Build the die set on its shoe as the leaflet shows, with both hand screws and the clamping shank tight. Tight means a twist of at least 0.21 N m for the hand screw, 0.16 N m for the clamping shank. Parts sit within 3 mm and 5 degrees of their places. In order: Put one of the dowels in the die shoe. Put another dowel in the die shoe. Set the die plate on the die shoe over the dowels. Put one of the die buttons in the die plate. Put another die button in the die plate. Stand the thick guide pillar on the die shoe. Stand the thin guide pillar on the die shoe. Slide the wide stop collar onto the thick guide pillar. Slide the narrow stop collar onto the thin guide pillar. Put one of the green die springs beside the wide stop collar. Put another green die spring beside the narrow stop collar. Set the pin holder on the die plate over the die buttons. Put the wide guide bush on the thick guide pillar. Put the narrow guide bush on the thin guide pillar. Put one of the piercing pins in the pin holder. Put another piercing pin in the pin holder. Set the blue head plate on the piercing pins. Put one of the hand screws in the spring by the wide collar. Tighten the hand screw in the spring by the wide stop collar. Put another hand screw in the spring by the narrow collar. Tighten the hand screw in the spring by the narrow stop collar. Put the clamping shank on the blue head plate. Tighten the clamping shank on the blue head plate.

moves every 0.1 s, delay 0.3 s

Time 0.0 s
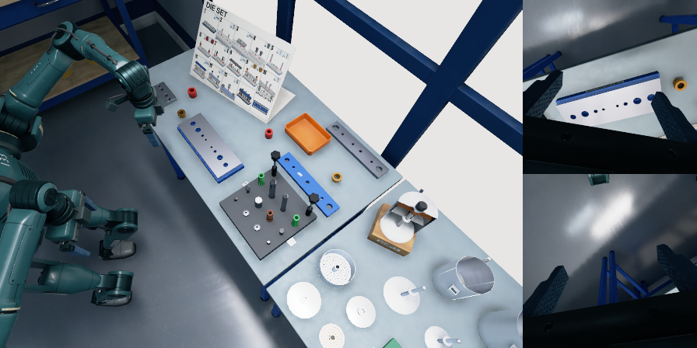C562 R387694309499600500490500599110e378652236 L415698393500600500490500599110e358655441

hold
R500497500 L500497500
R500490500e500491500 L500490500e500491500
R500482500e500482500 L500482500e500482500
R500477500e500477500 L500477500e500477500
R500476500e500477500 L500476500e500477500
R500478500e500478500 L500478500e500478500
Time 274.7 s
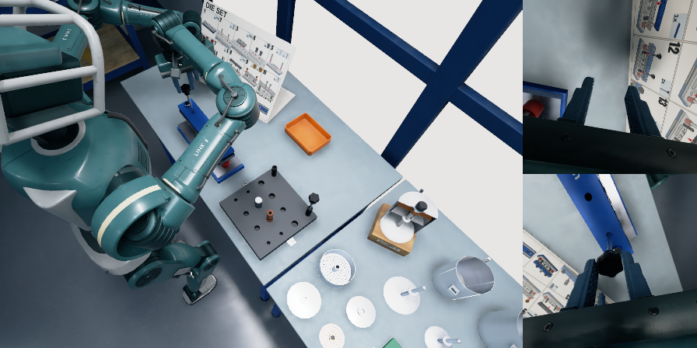C562 R438683421500600500407500463031e484634361 L441716469500600500580500559040e368644460

R500504500
R500503500
hold
hold
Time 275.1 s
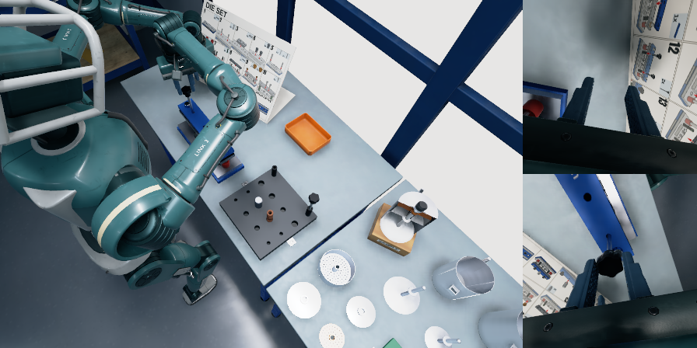C562 R438686421499600499407499462031e484635362 L441716469500600500580500559040e368644460

hold
R500507500
R499515500
R499524499e501507501
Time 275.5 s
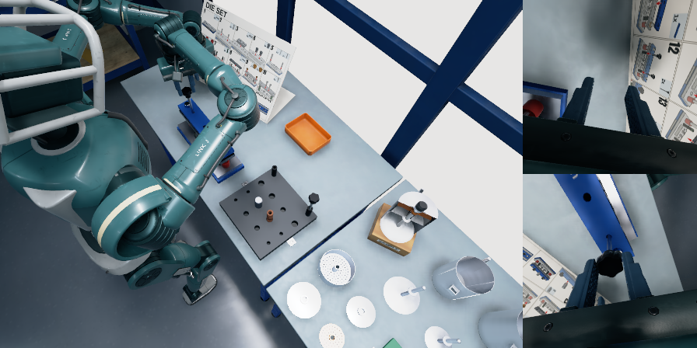C562 R438687421499600499407499463031e484635362 L441716469500600500580500559040e368644460

R499528499e502511501
R499526499e502512501
R499521499500500500500
R499514499
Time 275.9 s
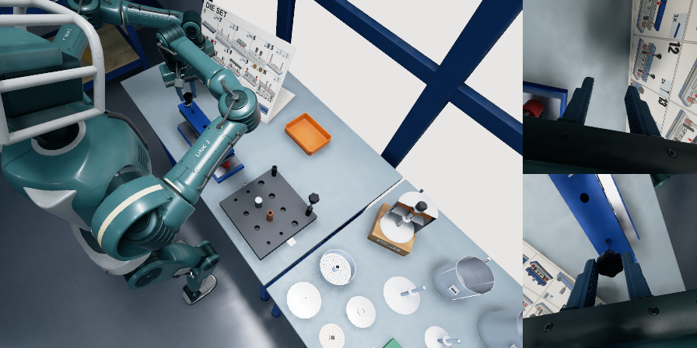C562 R438694421500600500407500463031e484637362 L441716469500600500580500559040e368644460

R499508499
hold
hold
R499500500
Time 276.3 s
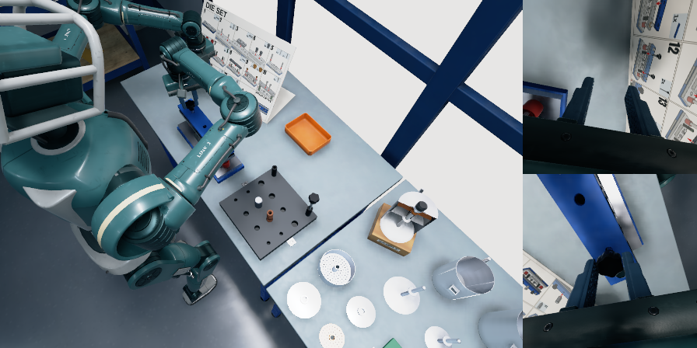C562 R438702420500600500407500463031e485641362 L441716469500600500580500559040e368644460

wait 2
R500502500
R500504500
R500505500
R499505499
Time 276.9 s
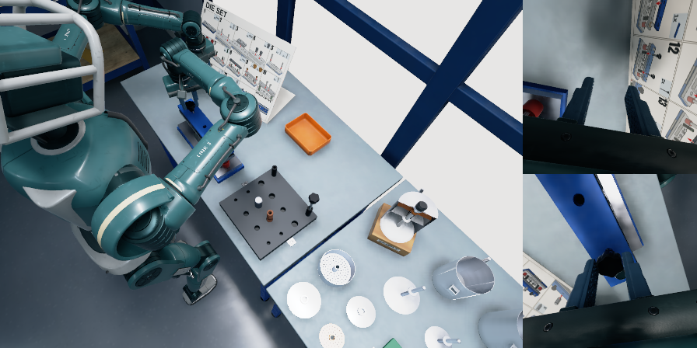C562 R438703420500600500407500463031e485642362 L441716469500600500580500559040e368644460

R499505499
R499505500
hold
hold
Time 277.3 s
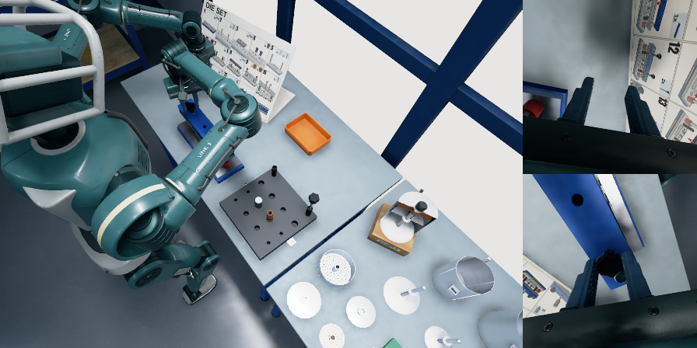C562 R438705420500600500407500463031e485643362 L441716469500600500580500559040e368644460

hold
R499503500500517500500
R499503500500536501500
R499503500500548501500
R499503500500554501500
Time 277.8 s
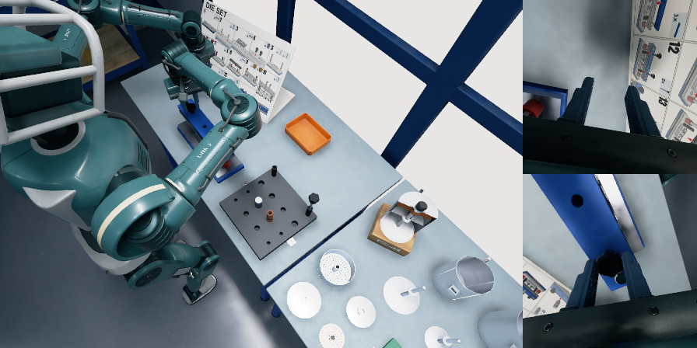C562 R438705420500600500407500463031e485643362 L441716469500600500580500559040e368644460

R499503500500557501500
R498503500500557501500
R498503500500557501500
R498503500500557501500
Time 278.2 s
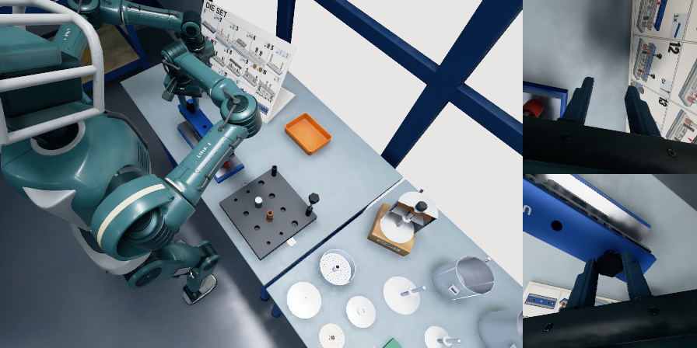C562 R438705420501600500406500535031e485642362 L441716469500600500580500559040e368644460

R498503500500558501500
R498503500500557501500
R498503500500557501500e499493499
R498503500501558501500
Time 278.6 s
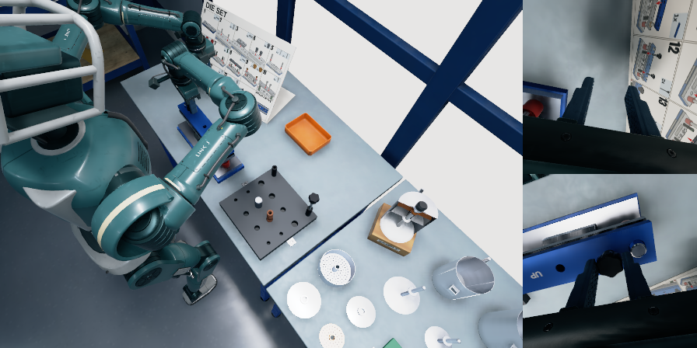C562 R438705420501600500454501589031e484641363 L441716469500600500580500559040e368644460

R498503500501558501500
R498503500501557501500
R498503500501557501500
R498503500501557501500
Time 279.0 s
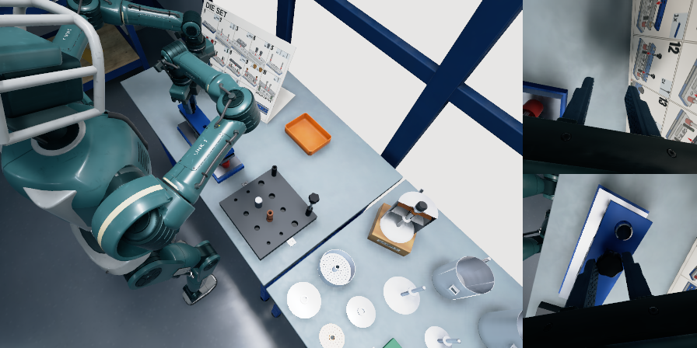C562 R438705420501600499536500593031e484638363 L441716469500600500580500559040e368644460

R498503500500557501500
R498503500500557501500
R498503500500558501500
R498503500500558501500
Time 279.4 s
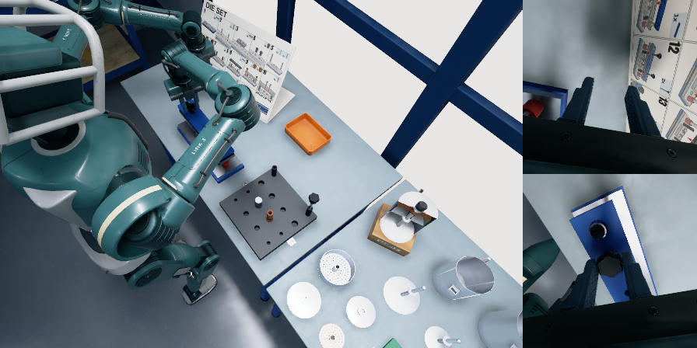C562 R438705420500600500593500536031e483636362 L441716469500600500580500559040e368644460

R498503500500557501500
R498503500500557501500e495490500
R498504500500557501500
R498504500500557501500
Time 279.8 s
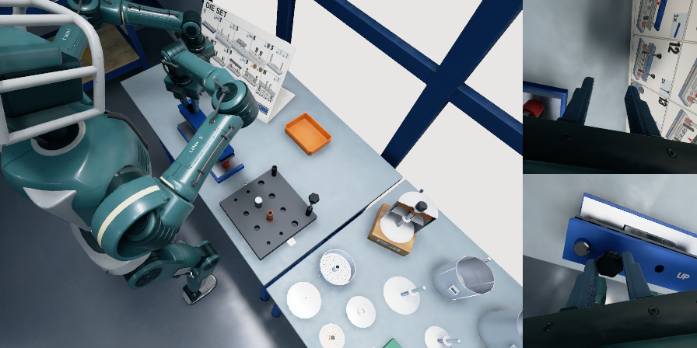C562 R438705420501600500583499445031e481632362 L441716469500600500580500559040e368644460

R498504500500557501500
R498504500501557501500
R498504500501552501500
R498504500501543501500
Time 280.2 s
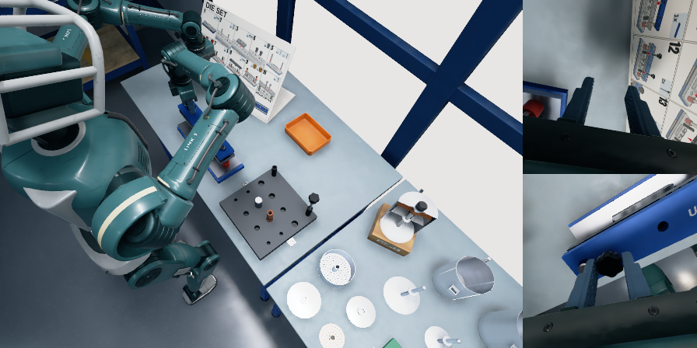C562 R438705420501600500525499403031e480628362 L441716469500600500580500559040e368644460

R498504500501526501500
hold
hold
hold
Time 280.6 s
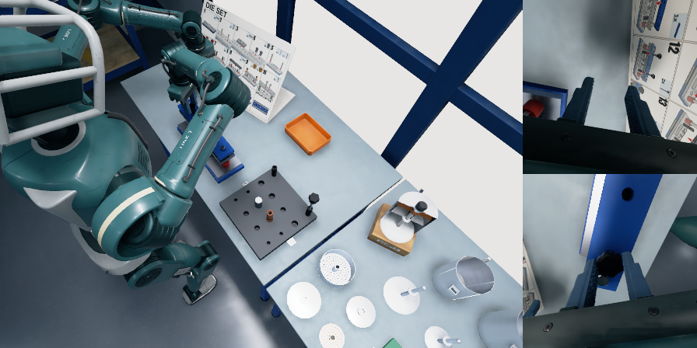C562 R438705420500600500453500412031e477624362 L441716469500600500580500559040e368644460

R500500500500500500500
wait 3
R500500500500500500512
hold
hold
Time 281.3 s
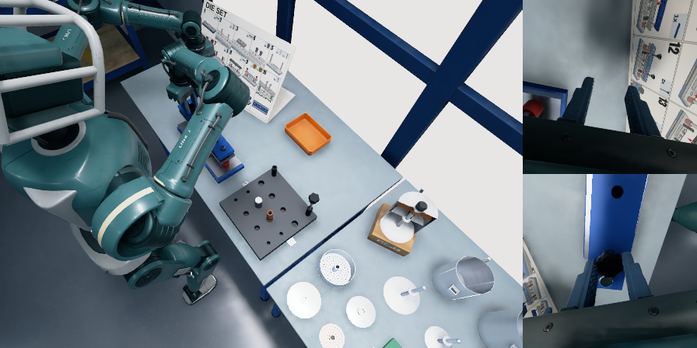C562 R438705420500600500446500416031e477624362 L441716469500600500580500559040e368644460

hold
R500501500500494500500
R499503500500477500500
R499504500500461500500
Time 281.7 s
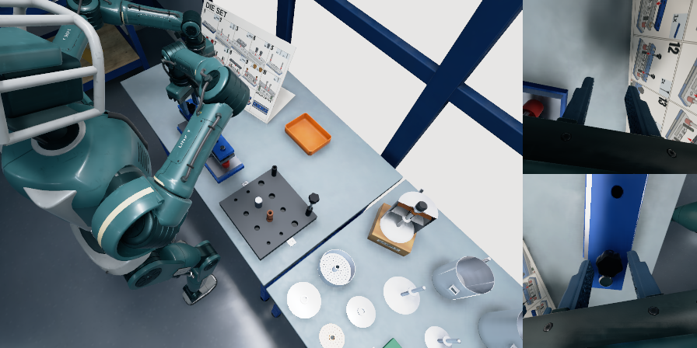C562 R438705420500600500446500416043e477624362 L441716469500600500580500559040e368644460

R500503500501451500500
R500501500501446500500
R500500500500443500500
R500500500500443500500
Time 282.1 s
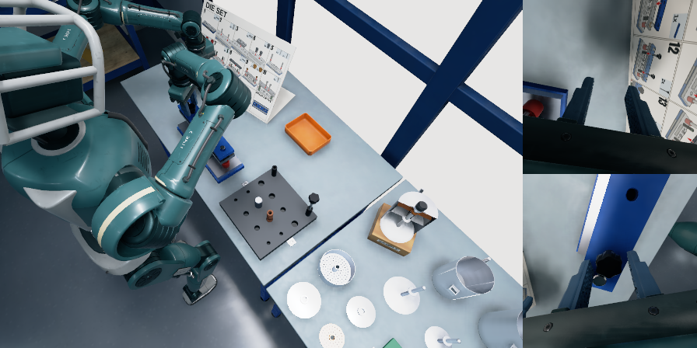C562 R438706420500600500474500403043e478626362 L441716469500600500580500559040e368644460

R501500500500443499500
R500500500501443499500
R500500500501443500500
R500500500500443500500
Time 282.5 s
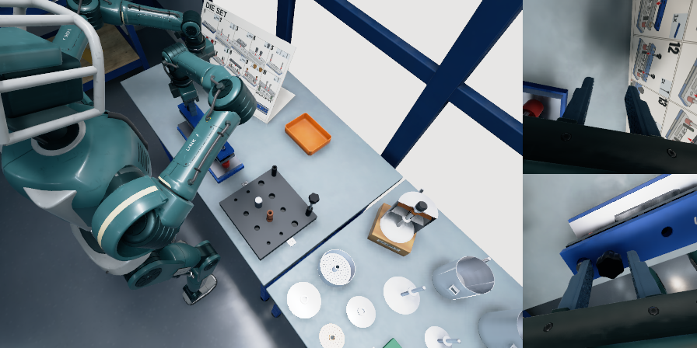C562 R438706420500600500562500421043e481632362 L441716469500600500580500559040e368644460

R500500500500443499500
R500500501500443500500
R500500500500443500500
R500500500501444500500
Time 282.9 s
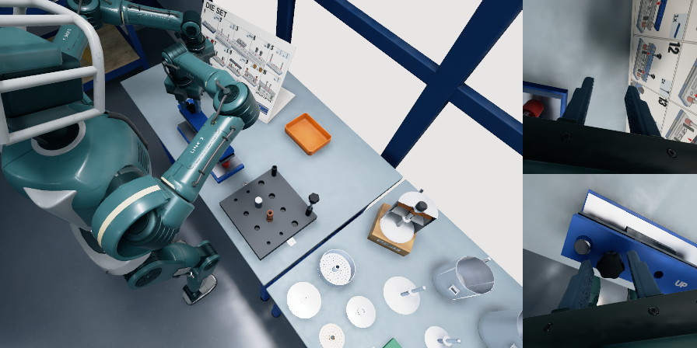C562 R438706420500600500599500484043e483635362 L441716469500600500580500559040e368644460

R500501500500443500500
R500500500500443499500
R500500500500443499500
R500500500500443500500
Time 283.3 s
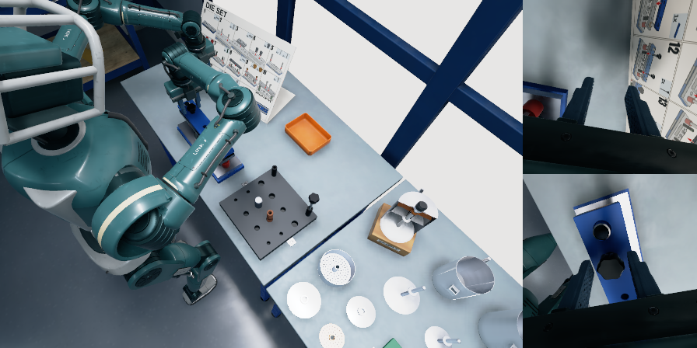C562 R438706420500600500571500570043e484639362 L441716469500600500580500559040e368644460

R500500500500443500500e501501499
R500500500501443500500
R500500500501443500500
R500500500500443500500
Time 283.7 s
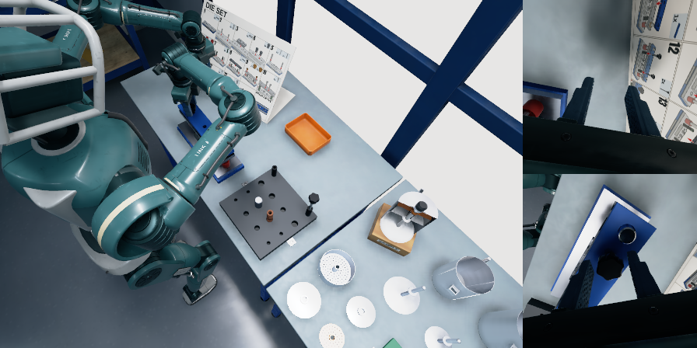C562 R438706420500600500505500600043e484641363 L441716469500600500580500559040e368644460

R500500500500443499500
R500500500500442499500
R499500500500443499500
R500500500500446500500
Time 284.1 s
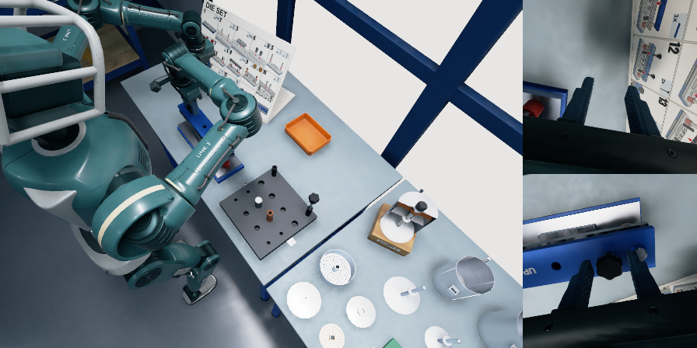C562 R438706420500600500429500570043e485642362 L441716469500600500580500559040e368644460

R500500500500450500500
R501500500500462500460
R500500500500480500460
R500500500500494500463
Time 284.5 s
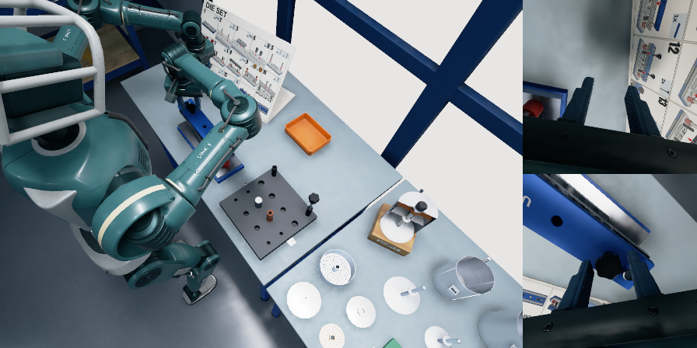C562 R438706420500600500400500495043e485644362 L441716469500600500580500559040e368644460

hold
R499500500500507500500
R499500500500523500500
R499500500500539500500
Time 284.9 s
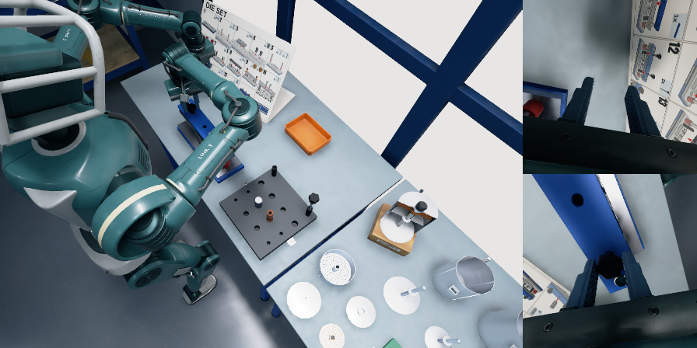C562 R438706420500600500408500460030e485645362 L441716469500600500580500559040e368644460

R499500500500551500500
R499500500500556500500
R499500500500557500500
R499500500500558501500e499493500
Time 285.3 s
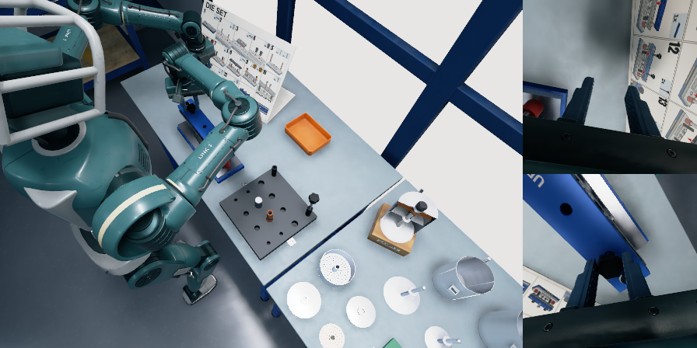C562 R438706420500600500400500500030e485644362 L441716469500600500580500559040e368644460

R499500500500558501500
R499501500500558501500
R499501500500558501500
R499501500500558501500
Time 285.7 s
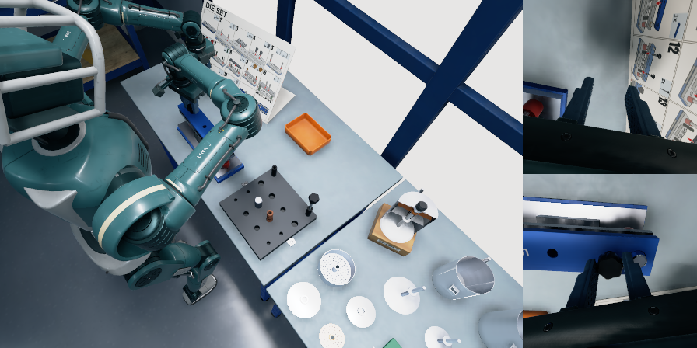C562 R438706420500600500426500568030e485642362 L441716469500600500580500559040e368644460

R499501500500558501500
R499501500500558501500
R499501500500558502500
R499501500501559502500
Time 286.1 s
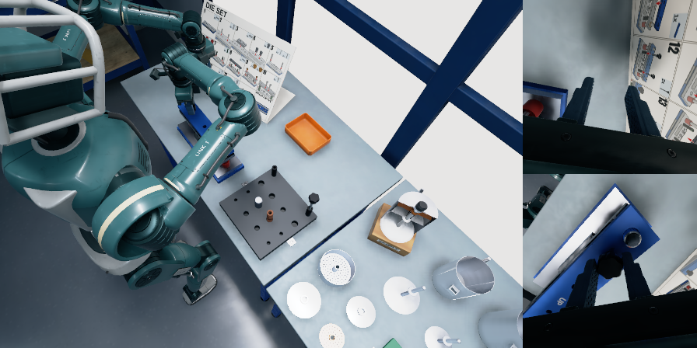C562 R438706420501600500514500599030e484640363 L441716469500600500580500559040e368644460

R499501500501558501500
R499501500500558501500e497490500
R499501500500558501500
R499501500500558501500
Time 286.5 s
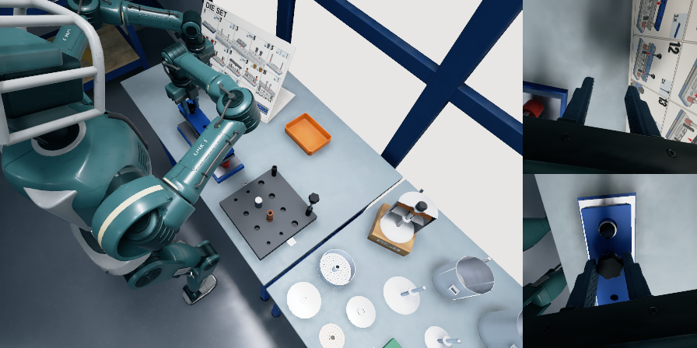C562 R438706420501600500578500563030e484638362 L441716469500600500580500559040e368644460

R499501500500558501500
R499501500500558501500
R499501500500558501500
R499501500501558501500
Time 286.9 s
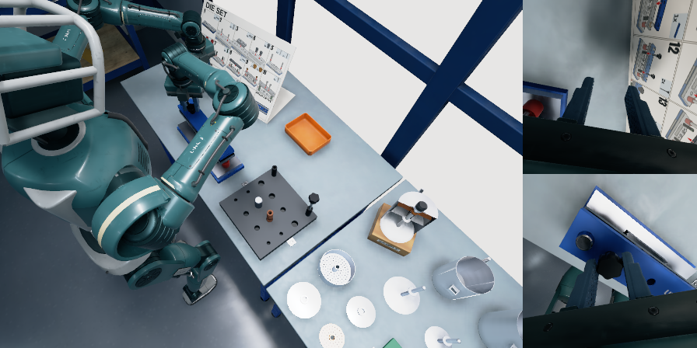C562 R438706420501600500598499482030e482634363 L441716469500600500580500559040e368644460

R499501500501558501500
R499501500501558501500
R499501500501558501500
R499501500501556501500
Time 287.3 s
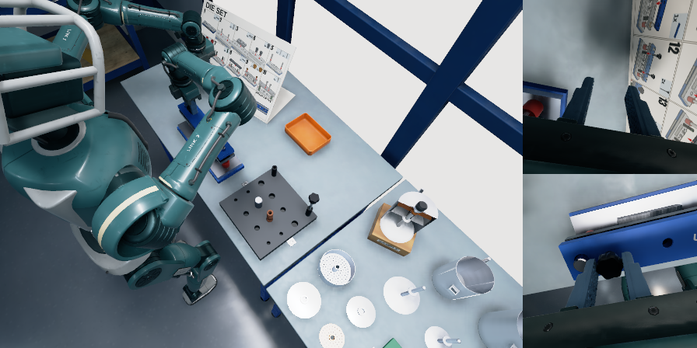C562 R438706420501600499551499414030e481631363 L441716469500600500580500559040e368644460

R499501500501551501500
R499501500501539501500
R499501500501521500500
hold
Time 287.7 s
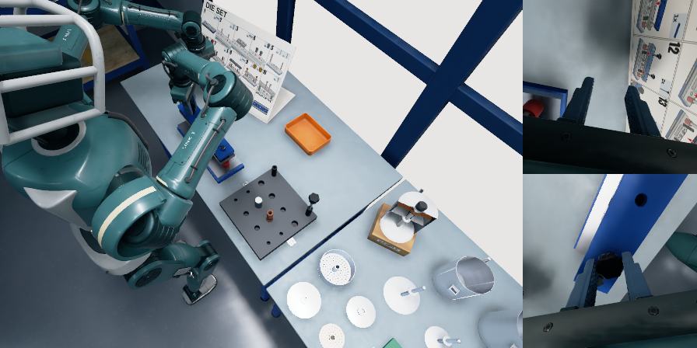C562 R438706420500600499460500408030e478626363 L441716469500600500580500559040e368644460

hold
R500500500500500500500
hold
hold
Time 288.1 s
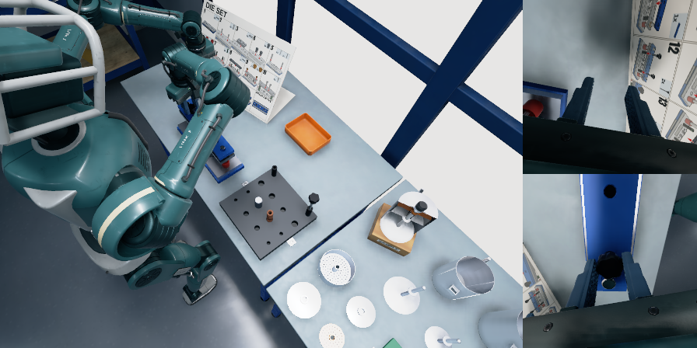C562 R438706420500600499437500422030e477625362 L441716469500600500580500559040e368644460

hold
R500500500500500500513
hold
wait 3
R500499500501488500500
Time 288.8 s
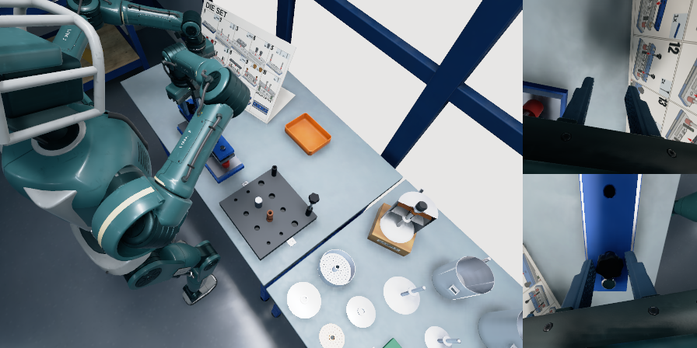C562 R438706420500600499437500423043e477625362 L441716469500600500580500559040e368644460

R500499500501471500500
R500499500500456500500
R500500500500447500500
R500500500500443500500
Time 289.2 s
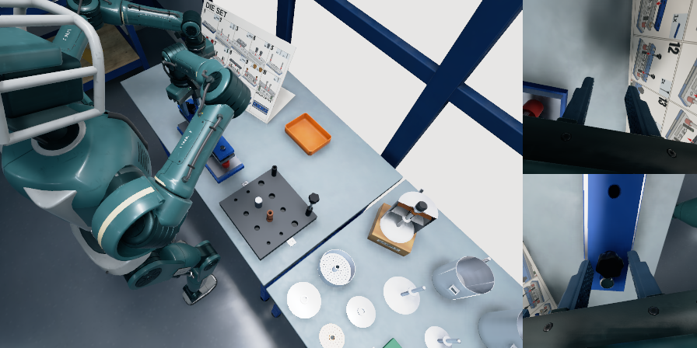C562 R438706420500600500447500415043e478625362 L441716469500600500580500559040e368644460

R500500500500443499500
R500500500501442499500
R500500500501441500500
R500500500500442500500
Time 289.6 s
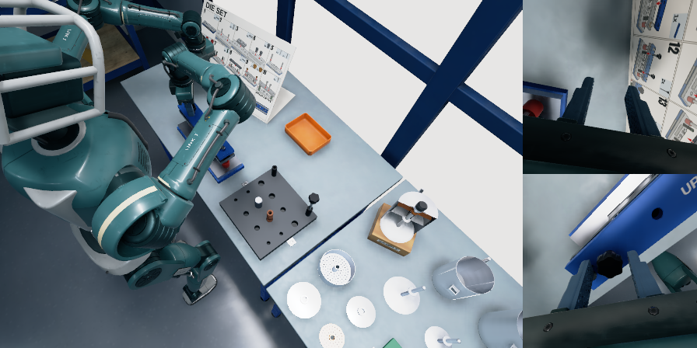C562 R438706420500600500522500402043e480629362 L441716469500600500580500559040e368644460

R500500501500442500500
R500500500500442500500
R500500500501442500500
R500500500501442499500
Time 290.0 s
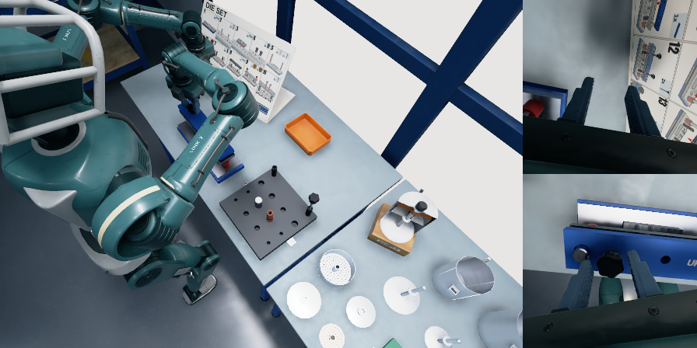C562 R438706420500600500593500463043e483635362 L441716469500600500580500559040e368644460

R500500500500442499500
R500500500500442500500
R500500500500442500500
R500500500500442500500
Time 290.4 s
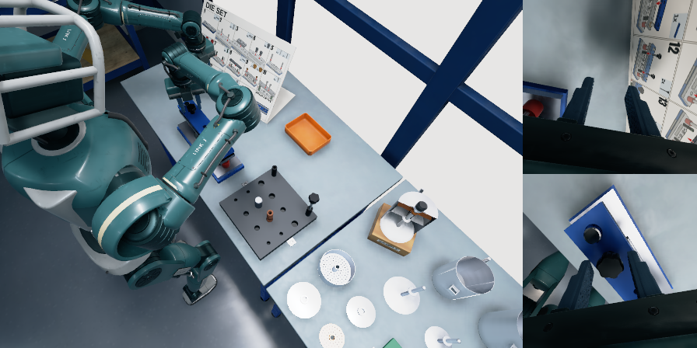C562 R438706420500600500593500536043e484637362 L441716469500600500580500559040e368644460

R500500500500442499500
R500500500501442500500
R500500500500442500500
R500500500500442500500e500501500
